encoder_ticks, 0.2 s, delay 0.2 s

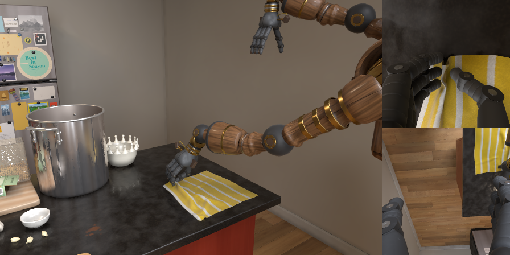R joints 112 -21 6 8 -116 -67, 666 15 1461, 0 0 -100, 0 100 0, 126, tips 0 -75 145, 23 74 147, 0 74 147, -23 74 147. L joints 48 9 38 -15 -64 88, 765 425 944, 33 36 -87, 6 -93 -36, 11, tips 0 15 144, 23 -13 146, 0 -14 146, -23 -14 146. Torso joints 908. Camera -248 1030 1514, 79 -54 -28, -56 -83 0
3317,1809,2116,2144,729,1290,126,0,-75,145,23,74,147,0,74,147,-23,74,147,2589,2153,2476,1883,1322,3051,11,0,15,144,23,-13,146,0,-14,146,-23,-14,146,908

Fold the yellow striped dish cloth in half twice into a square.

3318,1808,2115,2144,729,1291,126,0,-75,145,23,74,147,0,74,147,-23,74,147,2588,2175,2483,1977,1325,3071,29,0,26,145,23,-24,147,0,-24,147,-23,-24,147,908
